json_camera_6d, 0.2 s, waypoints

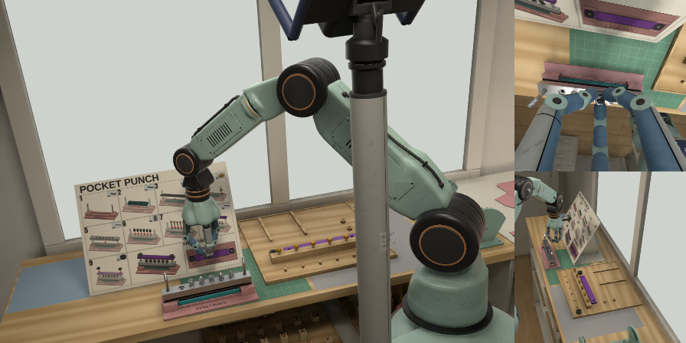R -130 199 1274, 7 92 39, 99 -2 -15, 9, tips 0 -12 146, 10 6 147, -12 7 146. Base. Camera 787, -7 -92 -38
{"arm": {"position": [-0.130, 0.199, 1.274], "rotation": [0.128, -0.394, 0.910, 0.989, -0.017, -0.147], "gripper": 0.009, "thumb": [0.000, -0.012, 0.146], "index": [0.010, 0.006, 0.147], "middle": [-0.012, 0.007, 0.146]}, "base": [0.000, 0.000, 0.000]}

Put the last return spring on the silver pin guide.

{"arm": {"position": [-0.167, 0.215, 1.245], "rotation": [0.133, -0.390, 0.911, 0.989, -0.010, -0.149], "gripper": 0.000, "thumb": [0.000, -0.009, 0.145], "index": [0.005, 0.005, 0.145], "middle": [-0.006, 0.004, 0.143]}, "base": [0.000, 0.000, 0.000]}
